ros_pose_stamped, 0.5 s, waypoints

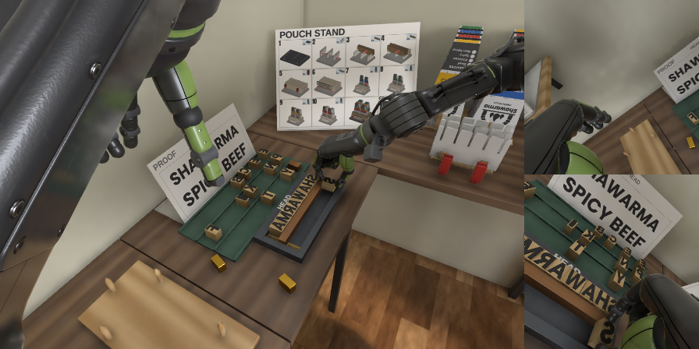R 411 -262 46, 7 0 -100, 100 0 7, 14, tips 15 26 124, 15 66 125, 6 45 63, -10 42 56, -22 42 51. L 448 115 352, 0 0 -100, -100 0 0, 96, tips 15 12 123, 21 -106 124, 4 -106 125, -13 -107 122, -28 -104 102. Base. Camera 240 256 514, 44 -63 -64, -85 -52 -7
right_pose: {position: {x: 0.4110, y: -0.2624, z: 0.0458}, orientation: {x: 0.708, y: 0.706, z: 0.026, w: 0.027}}
right_gripper: {position: 0.0138}
right_thumb: {thumb_x: 0.0149, thumb_y: 0.0264, thumb_z: 0.1241}
right_index: {index_x: 0.0152, index_y: 0.0659, index_z: 0.1248}
right_middle: {middle_x: 0.0065, middle_y: 0.0446, middle_z: 0.0630}
right_ring: {ring_x: -0.0100, ring_y: 0.0423, ring_z: 0.0561}
right_little: {little_x: -0.0219, little_y: 0.0419, little_z: 0.0509}
left_pose: {position: {x: 0.4480, y: 0.1152, z: 0.3522}, orientation: {x: 0.707, y: -0.707, z: -0.001, w: 0.000}}
left_gripper: {position: 0.0960}
left_thumb: {thumb_x: 0.0150, thumb_y: 0.0120, thumb_z: 0.1231}
left_index: {index_x: 0.0211, index_y: -0.1057, index_z: 0.1242}
left_middle: {middle_x: 0.0040, middle_y: -0.1062, middle_z: 0.1253}
left_ring: {ring_x: -0.0126, ring_y: -0.1069, ring_z: 0.1215}
left_little: {little_x: -0.0282, little_y: -0.1044, little_z: 0.1022}
base: {forward: 0.0000, left: 0.0000, turn_left: 0.000}

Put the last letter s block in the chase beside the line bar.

right_pose: {position: {x: 0.4109, y: -0.2674, z: 0.0403}, orientation: {x: 0.707, y: 0.706, z: 0.028, w: 0.029}}
right_gripper: {position: 0.0003}
right_thumb: {thumb_x: 0.0168, thumb_y: 0.0428, thumb_z: 0.1192}
right_index: {index_x: 0.0182, index_y: 0.0511, index_z: 0.1203}
right_middle: {middle_x: 0.0065, middle_y: 0.0447, middle_z: 0.0630}
right_ring: {ring_x: -0.0100, ring_y: 0.0433, ring_z: 0.0561}
right_little: {little_x: -0.0215, little_y: 0.0419, little_z: 0.0509}
left_pose: {position: {x: 0.4482, y: 0.1153, z: 0.3521}, orientation: {x: 0.707, y: -0.707, z: -0.001, w: 0.001}}
base: {forward: 0.0000, left: -0.0001, turn_left: 0.000}
